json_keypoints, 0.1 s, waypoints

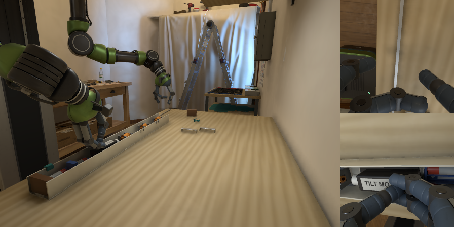R 414 -110 49, 0 30 -96, 0 -96 -30, 0, tips 0 0 142, 12 -1 144, -12 -1 144. L 345 467 73, 0 0 -100, 100 2 0, 24, tips 0 35 145, 12 -34 146, -12 22 113. Base. Camera 781 -494 246, -37 90 -22, 93 38 0
{"right": {"points": [414.7, -145.3, 163.3, 414.5, -100.2, 51.7, 414.5, -119.3, 45.7], "thumb": [0.0, -0.5, 141.7], "index": [11.5, -0.6, 144.2], "middle": [-11.5, -0.6, 144.2]}, "left": {"points": [345.2, 467.5, 192.5, 367.3, 467.7, 72.5, 323.3, 467.0, 72.5], "thumb": [0.0, 35.3, 145.5], "index": [11.5, -33.8, 146.3], "middle": [-11.5, 22.3, 112.8]}, "base": [0.0, 0.0, 0.000]}

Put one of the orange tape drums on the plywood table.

{"right": {"points": [414.9, -143.4, 154.7, 414.1, -100.1, 42.4, 414.1, -119.3, 36.7], "thumb": [0.0, 17.7, 131.2], "index": [11.5, -13.2, 137.0], "middle": [-11.5, -14.9, 136.6]}, "left": {"points": [349.4, 455.8, 193.0, 371.6, 454.3, 73.0, 327.3, 457.1, 73.0], "thumb": [0.0, 36.0, 145.3], "index": [11.5, -34.1, 146.3], "middle": [-11.5, 22.5, 108.6]}, "base": [-0.1, -0.1, 0.000]}
